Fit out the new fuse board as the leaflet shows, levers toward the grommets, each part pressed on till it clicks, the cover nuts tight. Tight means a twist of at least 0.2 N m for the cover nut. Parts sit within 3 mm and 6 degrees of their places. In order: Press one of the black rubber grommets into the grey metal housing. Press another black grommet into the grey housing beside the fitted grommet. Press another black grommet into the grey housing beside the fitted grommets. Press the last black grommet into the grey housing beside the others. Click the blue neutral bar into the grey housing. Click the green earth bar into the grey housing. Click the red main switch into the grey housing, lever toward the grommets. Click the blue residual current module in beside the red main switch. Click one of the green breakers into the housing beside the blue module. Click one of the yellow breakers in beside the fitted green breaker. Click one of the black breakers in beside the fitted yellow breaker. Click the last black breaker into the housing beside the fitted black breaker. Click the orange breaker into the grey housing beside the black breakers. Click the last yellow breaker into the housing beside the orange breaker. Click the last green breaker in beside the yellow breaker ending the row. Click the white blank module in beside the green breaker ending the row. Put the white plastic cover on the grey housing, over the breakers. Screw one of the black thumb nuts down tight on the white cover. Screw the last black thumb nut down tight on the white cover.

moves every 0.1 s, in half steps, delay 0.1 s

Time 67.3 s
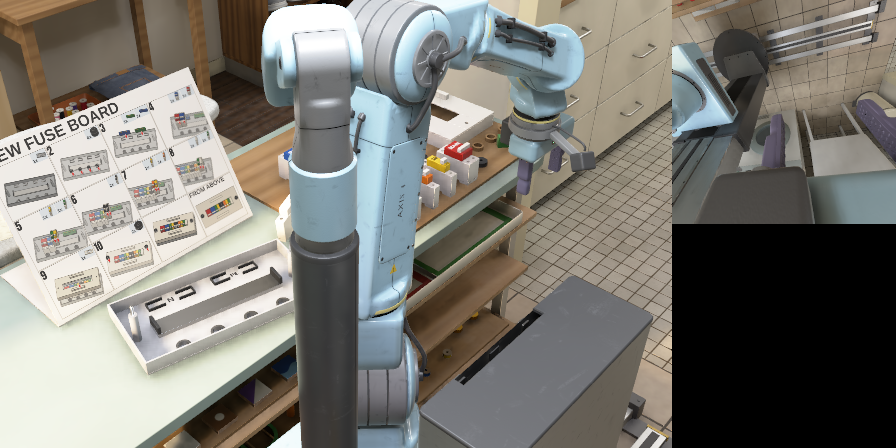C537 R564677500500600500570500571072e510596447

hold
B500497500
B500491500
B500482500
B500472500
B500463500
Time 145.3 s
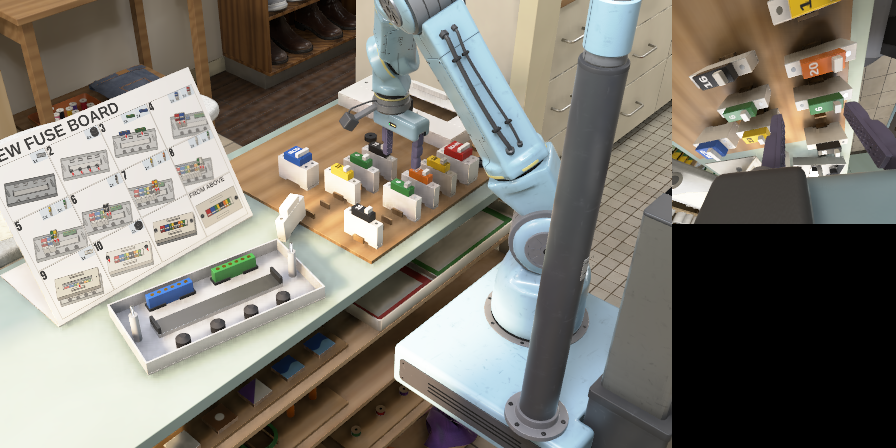C537 R525715591499600500568500427060e526611530

R587500566500494500500
R587500564500494498500
R575502558
R560500547502496500500
R539500530
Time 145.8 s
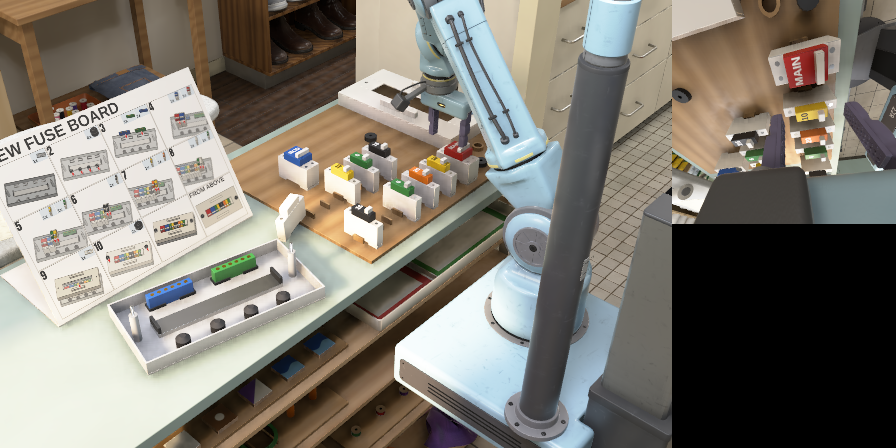C537 R548715609500600499572499430060e534614547

R520500511
R504500502
hold
hold
hold
R500518498
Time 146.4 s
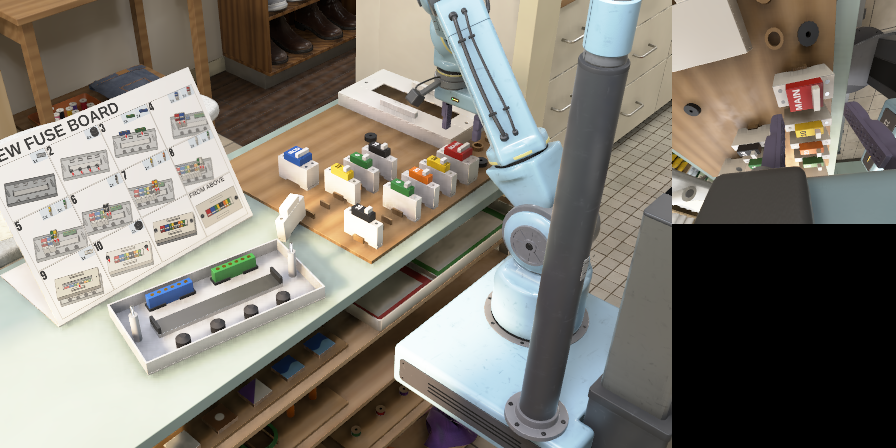C537 R553715613500600500573500431060e537615551

R500538498
R502542498498502500500
R502536496
R504532496
R502528498
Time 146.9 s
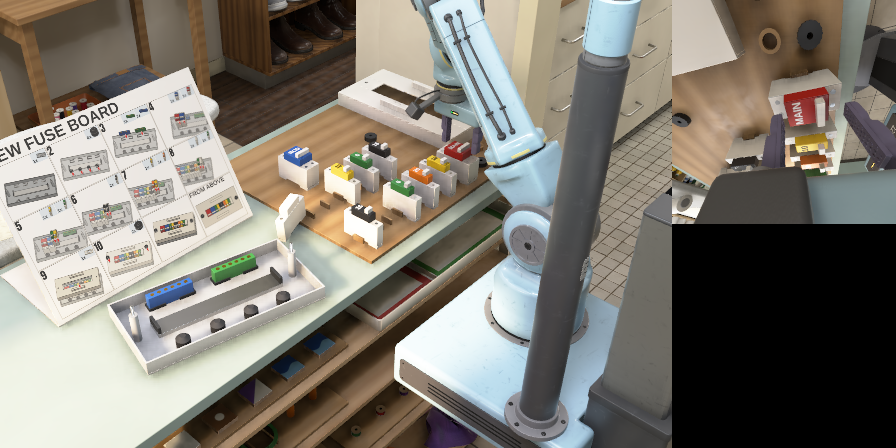C537 R553723612500600499572500431060e535618555

R502516498
hold
hold
R500500500500500500460
R500500500500500500460
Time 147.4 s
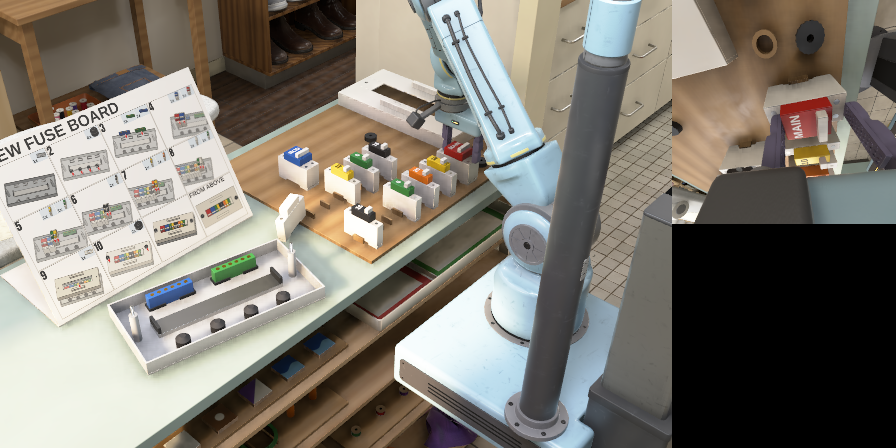C537 R554727612500600499572500431060e535619557

R500500500500500500460
R500500500500500500460
R500500500500500500490
R500500500500500500490
R498500500500500500490
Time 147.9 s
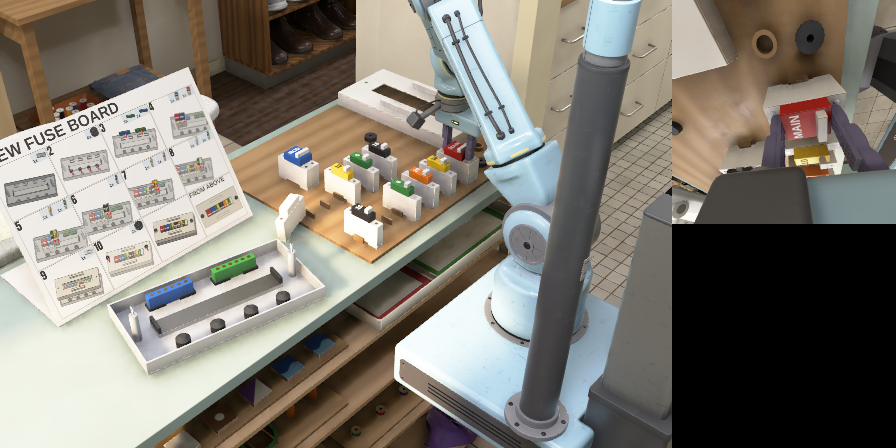C537 R554727612500600500572500431044e535619557

hold
hold
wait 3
R500472502e497490484
R500442500
R496414496
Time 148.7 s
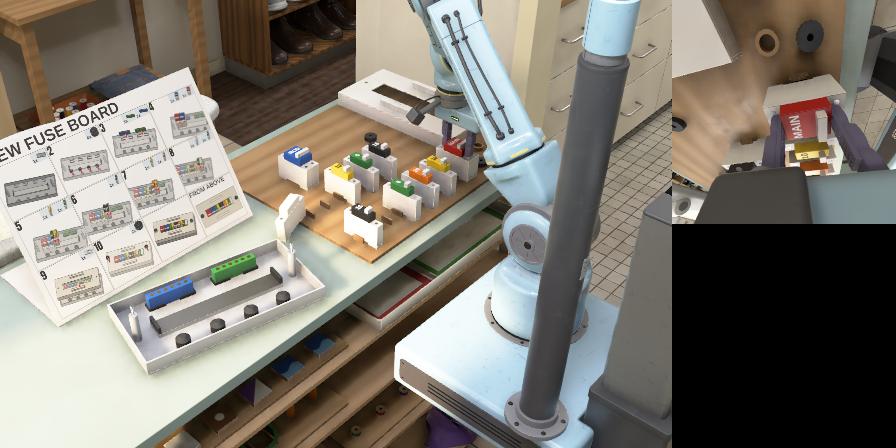C537 R553723612500600500572500431044e535619556

R488404491
R461418470500502498500
R434442449
R419468436500504500500
R415486430500506500500
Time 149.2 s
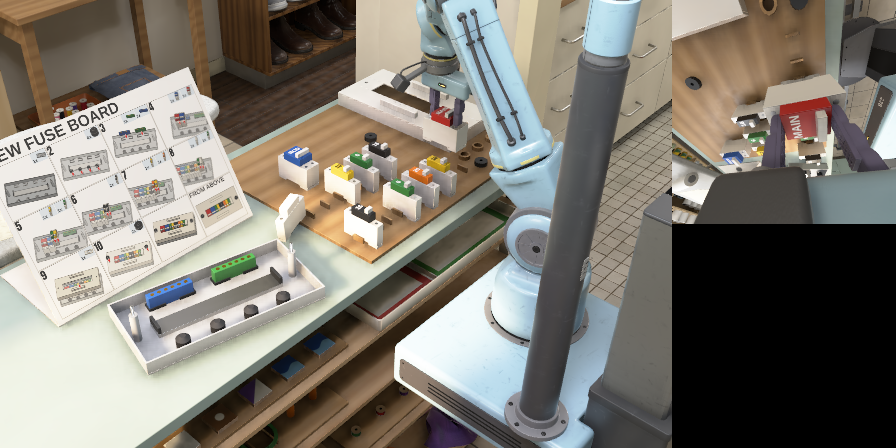C537 R543703604500600500571500430044e537609539

R413496430500504500500
R411498430500504502500
R415500430500504502500e483496441
R413498428498504500500
R411498428498504500500
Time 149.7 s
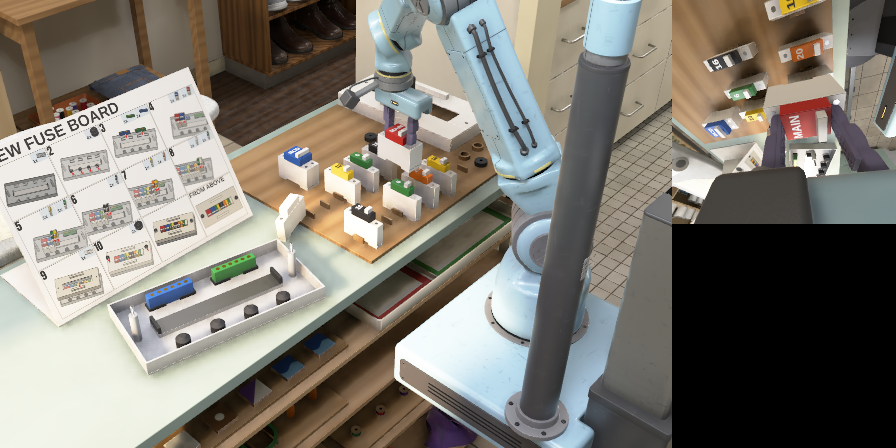C537 R520702585500600500568500426044e534605521

R413500430500504500500
R415500428500504500500
R413500428500504500500
R413498430500504502500
R413498430498504502500
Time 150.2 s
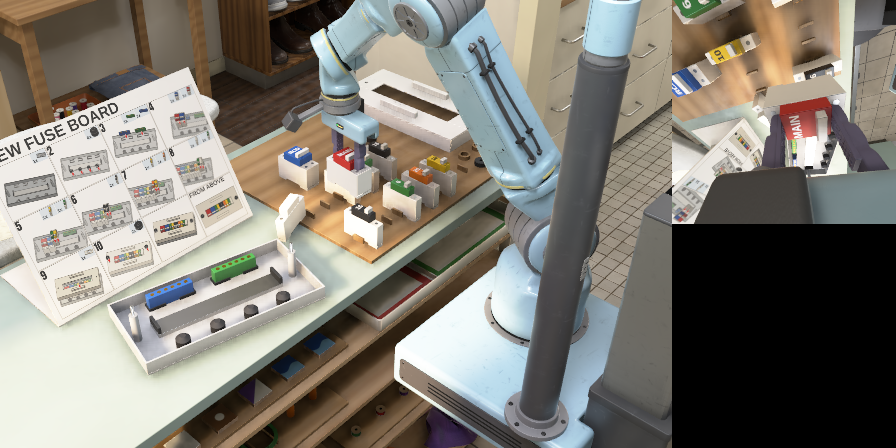C537 R497702565500600500564500424044e529606507

R413500428498506500500
R415500430
R415500430500504500500
R415500430500504502500e466528452
R413500428500504502500
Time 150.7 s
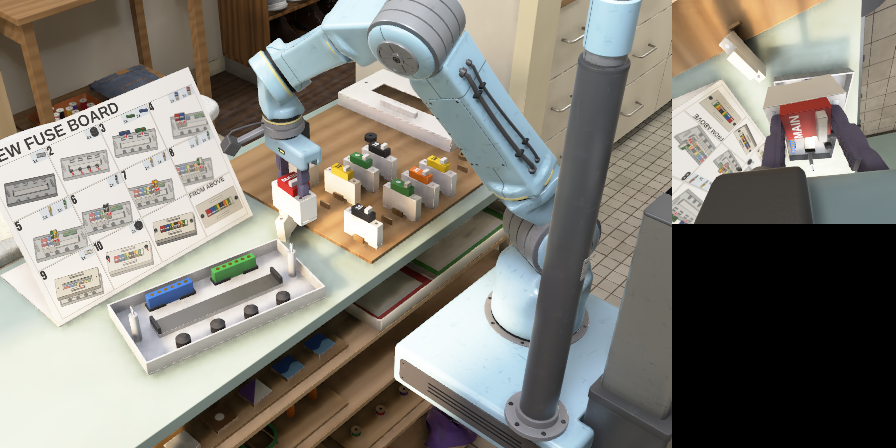C537 R474702546500600500561500420044e521611494

R415500428500504500500
R415500430498504500500
R415500430498504500500
R415500432500504502500
R415500430500504502500
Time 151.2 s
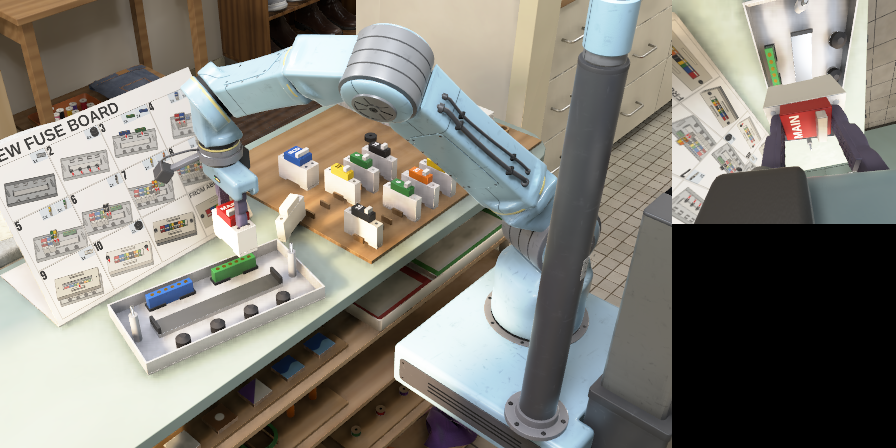C537 R450702527500600499557500418044e512621483

R415502430500504500500
R417508432500504500500
R427522438
R438538449500502502500
R461556470
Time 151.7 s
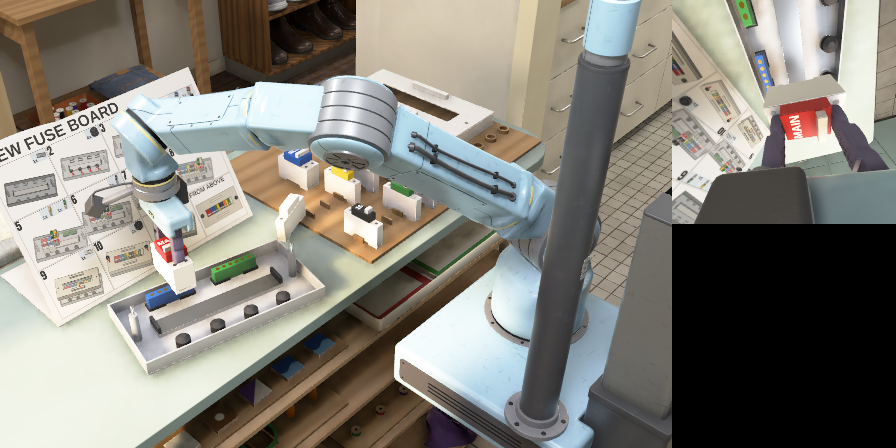C537 R429705508500600500554500416044e501634476

R486562491498502500500e478538489
R500550502
R502532504
R502514502
hold
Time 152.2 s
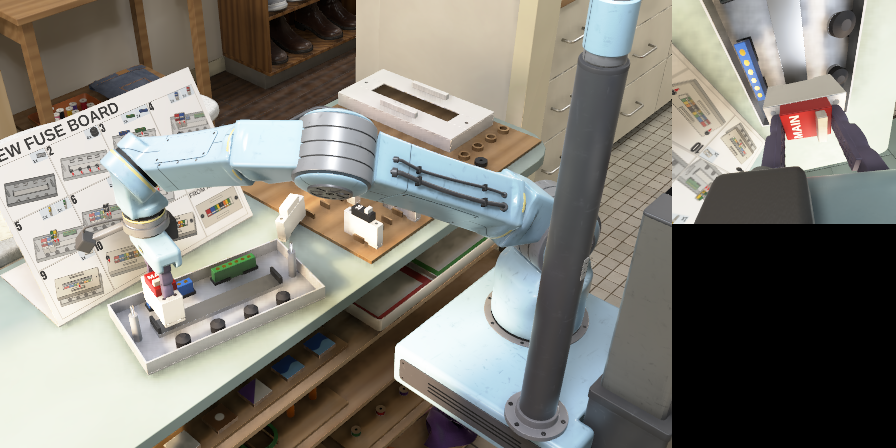C537 R425718506500600499553500415044e496643474

hold
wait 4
R500516502
R502530502
R502532502502500500500
R500524500
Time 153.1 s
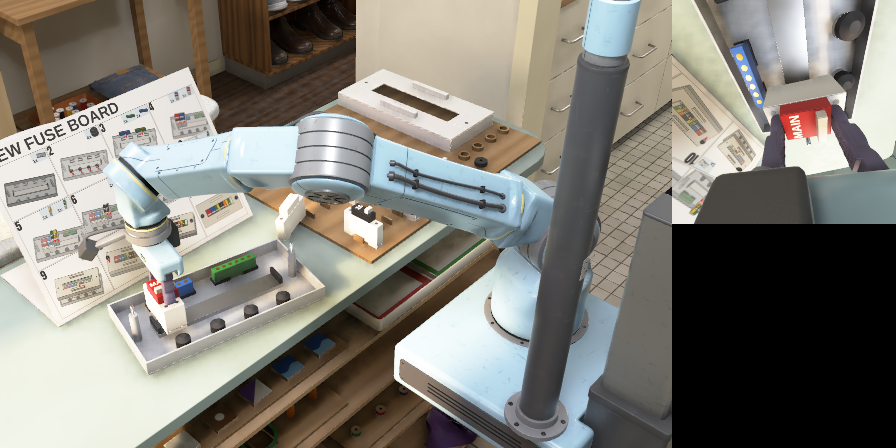C537 R426723506500600500553500415044e495645474

R500520500
R500516502
R500516502
R500520500
R500518500
